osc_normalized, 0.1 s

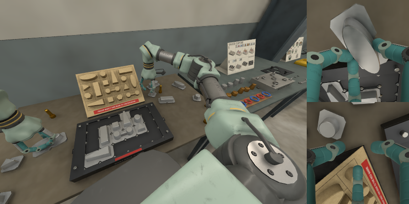R 585 -334 80, -1 0 -100, -47 88 1, 45, tips 0 -30 147, 26 15 146, -26 15 146. L 507 226 68, 0 -1 -100, 99 15 0, 25, tips 0 32 147, 7 -13 140, -7 -13 140. Base. Camera 95 -44 493, 61 -40 -69, -55 -84 0

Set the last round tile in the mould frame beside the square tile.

[0.062, -0.070, -0.055, 0.003, 0.000, 0.046, 0.38, 0.000, 0.000, 0.000, 0.000, 0.000, 0.000, 0.000, 0.000, 0.000, 0.019, -0.174, 0.025, 0.002, 0.002, -0.073, 0.85, 0.000, -0.008, -0.006, 0.007, 0.004, 0.004, -0.007, 0.004, 0.004, 0.000, 0.000, 0.000]
